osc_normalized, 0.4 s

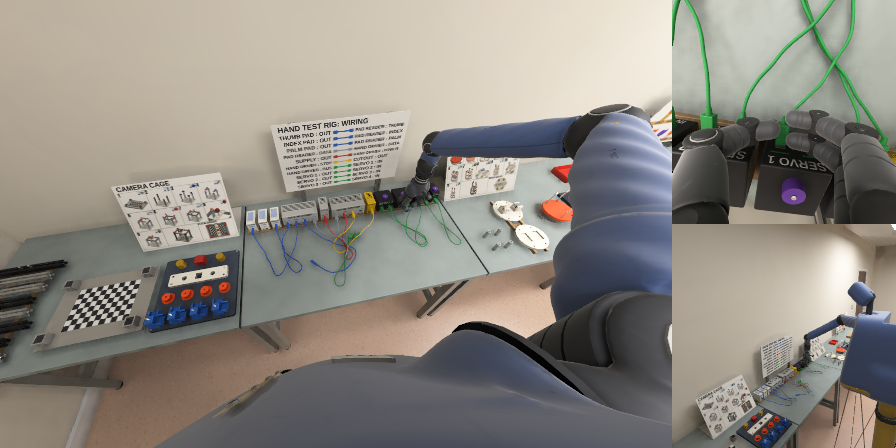R 790 -539 44, 2 0 -100, -13 99 0, 6, tips 0 -16 159, 15 11 161, -15 13 161. Base. Head -12 52. Camera 130 -25 880, 60 -12 -79, -21 -98 0

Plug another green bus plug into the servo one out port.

[0.025, -0.003, 0.004, 0.000, 0.000, 0.000, 1.00, 0.000, 0.006, 0.000, 0.000, 0.000, 0.000, 0.000, -0.010, -0.007, 0.000, 0.000, 0.000, 0.000, 0.000]
